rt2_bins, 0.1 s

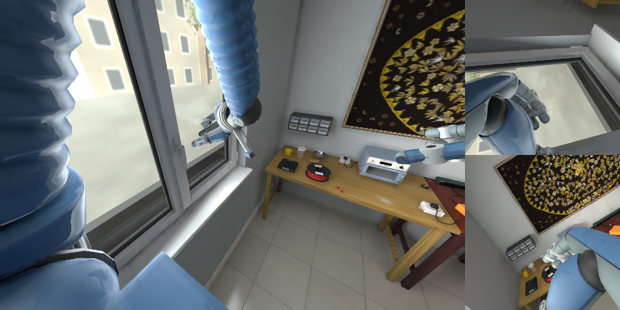R 579 -146 1477, 41 78 -47, 89 -46 2, 154, tips 26 -17 196, 37 167 198, 7 168 200, -22 168 194. L 532 486 1364, -22 82 -53, -97 -26 0, 51, tips 27 -37 198, 42 -113 199, 11 -113 200, -18 -64 107. Camera 94 45 1627, 73 47 -49, 54 -84 0

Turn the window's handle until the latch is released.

0 128 128 128 128 128 128 0 128 128 128 128 128 128 128 128 128 128 128 128 123 135 112 128 128 128 171 128 128 128 128 128 128 128 128 128 128 128 128
